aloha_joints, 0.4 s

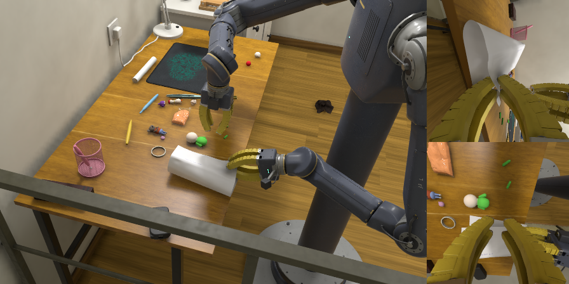R joints 58 23 -80 112 102 -119 54, 462 -46 104, 0 0 -100, -95 32 0, 18. L joints -13 20 -44 117 -39 -44 -21, 417 51 29, 91 -27 -31, 29 -10 95, 0. Camera 564 940 953, -7 -73 -68, -100 5 5
[-0.229, 0.347, -0.771, 2.036, -0.672, -0.762, -0.365, 0.00, 1.011, 0.410, -1.402, 1.954, 1.776, -2.085, 0.934, 0.17]

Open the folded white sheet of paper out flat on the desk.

[-0.229, 0.348, -0.772, 2.036, -0.670, -0.763, -0.366, 0.00, 1.012, 0.410, -1.403, 1.955, 1.776, -2.085, 0.935, 0.15]
